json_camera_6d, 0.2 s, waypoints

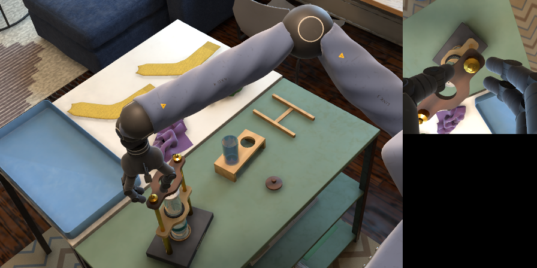R -139 158 1532, 12 67 73, -96 26 -8, 41, tips 0 -33 177, 15 31 178, -15 31 178. Camera 1576, -11 -67 -73
{"arm": {"position": [-0.139, 0.158, 1.532], "rotation": [0.240, 0.697, -0.676, -0.963, 0.258, -0.076], "gripper": 0.041, "thumb": [0.000, -0.033, 0.177], "index": [0.015, 0.031, 0.178], "middle": [-0.015, 0.031, 0.178]}}

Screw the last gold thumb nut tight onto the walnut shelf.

{"arm": {"position": [-0.139, 0.157, 1.532], "rotation": [0.569, 0.560, -0.602, -0.813, 0.491, -0.312], "gripper": 0.042, "thumb": [0.000, -0.033, 0.177], "index": [0.015, 0.032, 0.178], "middle": [-0.015, 0.031, 0.178]}}
